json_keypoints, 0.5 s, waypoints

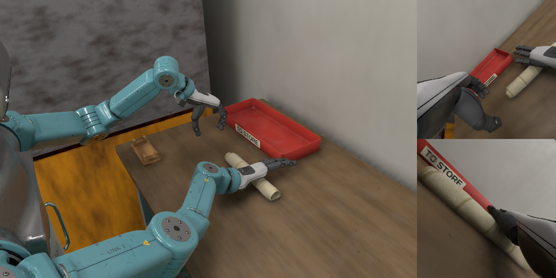R 684 93 851, 47 -1 -88, 88 -1 47, 30, tips 56 103 76, 26 143 97, 4 153 102. L 611 281 984, -2 0 -100, -100 0 2, 58, tips 15 -10 124, 21 -83 125, 4 -83 125. Base. Camera 224 -611 1547, 33 78 -52, 89 -44 -9
{"right": {"points": [627.9, 94.1, 957.0, 662.0, 93.7, 839.3, 706.1, 93.2, 862.7], "thumb": [56.1, 103.1, 75.6], "index": [26.4, 143.0, 97.1], "middle": [4.5, 153.1, 101.9]}, "left": {"points": [613.4, 281.3, 1104.0, 571.7, 281.2, 984.9, 649.8, 281.3, 983.2], "thumb": [15.0, -10.3, 124.2], "index": [21.1, -83.4, 125.3], "middle": [4.0, -83.5, 125.5]}, "base": [0.0, 0.0, 0.000]}

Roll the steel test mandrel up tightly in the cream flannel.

{"right": {"points": [643.1, 92.2, 953.7, 677.4, 91.2, 836.0, 721.8, 90.8, 859.7], "thumb": [55.2, 103.5, 75.7], "index": [26.4, 142.9, 97.3], "middle": [4.4, 152.7, 102.3]}, "left": {"points": [614.2, 281.6, 1103.6, 572.5, 281.3, 984.5, 650.4, 281.2, 982.7], "thumb": [15.3, -9.7, 124.3], "index": [21.0, -84.0, 125.4], "middle": [4.1, -83.3, 125.5]}, "base": [-0.1, 0.2, 0.000]}
